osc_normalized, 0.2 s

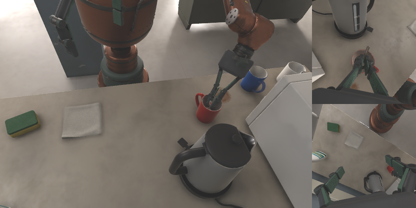R 371 -487 367, 0 0 -100, 0 100 0, 138. L 660 -263 103, -5 -53 -85, -100 9 0, 6. Camera 675 -750 643, -27 53 -81, 84 54 8

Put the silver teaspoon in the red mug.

[0.000, 0.000, 0.000, 0.000, 0.000, 0.000, -1.00, 0.001, -0.004, -0.030, 0.000, 0.000, 0.000, 0.99]
